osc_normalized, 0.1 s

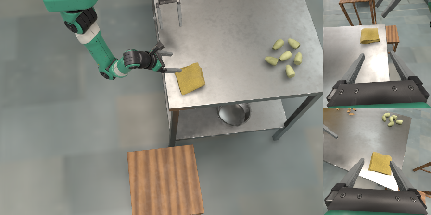R 351 -289 990, 73 24 -64, 31 -95 0, 78. L 366 -78 965, 6 -78 -62, -100 -7 0, 78. Base. Camera 195 -1059 2316, 5 39 -92, 99 -12 1

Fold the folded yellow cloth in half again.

done
